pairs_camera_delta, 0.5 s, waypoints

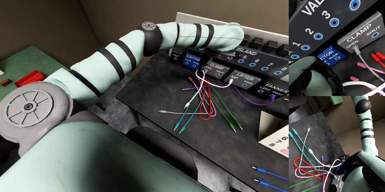R 407 46 237, 28 24 93, -72 -59 37, 13, tips 14 22 90, 14 58 91, 5 36 62. L 309 -152 532, -9 68 73, -21 70 -68, 0, tips 15 -30 91, 16 -43 92, 6 -38 53. Base. Head 30 56. Camera 539, -5 -49 -87

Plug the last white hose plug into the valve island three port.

R: grip=-1 thumb thumb_x=+0 thumb_y=+0 thumb_z=+0 index index_x=+0 index_y=+0 index_z=+0 middle middle_x=+0 middle_y=+0 middle_z=+0 | L: position x=-13 y=+58 z=+36 rotation rx=+4.3 ry=-0.2 rz=+0.0 thumb thumb_x=+1 thumb_y=-9 thumb_z=-5 index index_x=+2 index_y=+8 index_z=-6 middle middle_x=+0 middle_y=+0 middle_z=+0 | base forward=+0 left=+0 turn_left=+0.0
